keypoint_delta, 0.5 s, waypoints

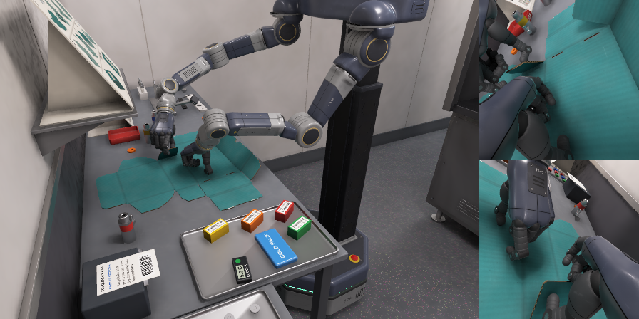R -261 528 980, 0 98 -20, -2 -20 -98, 30, tips 17 15 107, 16 78 108, 6 44 74, -10 40 66, -22 39 60. L -155 571 929, -1 100 -1, 72 0 -69, 30, tips 15 -16 107, 16 -79 107, 6 -44 74, -10 -40 66, -21 -39 60. Base. Camera 570, -2 50 87, 100 4 0

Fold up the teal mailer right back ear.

R509522463500498536499511526t498498500m500500500r500500500l500500500 L501517499507499499500500505t500502501i499497502m500500500r500500500l501500500 B500500500
